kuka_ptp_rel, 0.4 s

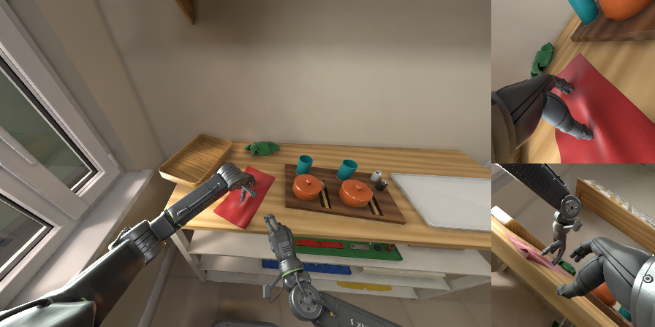R joints 7 43 -68 126 -73 -53 95, 398 -53 896, 78 26 -57, 54 18 82, 56, tips 13 5 104, 20 74 105, 5 74 105, -9 34 55, -18 33 50. L joints 42 18 -51 92 25 -73 27, 567 28 872, 2 2 -100, -91 41 -1, 79, tips 13 6 104, 20 -85 105, 5 -86 105, -8 -34 55, -18 -33 50. Torso joints 739. Base. Head 4 42. Camera 135 5 1417, 74 5 -67, 7 -100 0

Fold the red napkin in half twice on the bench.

R: GRIP(56.8)
L: PTP_REL {A1 -1.95, A2 -3.09, A3 0.43, A4 1.57, A5 -8.63, A6 -7.09, A7 12.06}
L: GRIP(74.4)
L: SET_thumb({thumb_x -1.0, thumb_y -2.1, thumb_z 0.2})
L: SET_middle({middle_x 0.5, middle_y 1.2, middle_z 0.1})
